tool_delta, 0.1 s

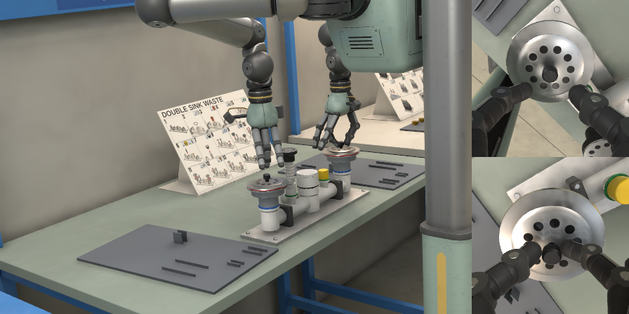R 268 470 1893, -2 100 -2, -90 -3 -43, 16, tips 0 -17 144, 23 88 141, 0 16 146, -23 77 145. L 36 434 1631, 0 100 0, -12 0 99, 31, tips 0 26 145, 23 -102 129, 0 -23 147, -23 -103 129. Base. Camera 641, -2 25 97, 100 9 0

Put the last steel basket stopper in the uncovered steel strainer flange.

R500500497500500500513t500492500i500506495m500508500r500512494 L500500500500500500501t500500500i500500501m500500500r500500500 B500500500
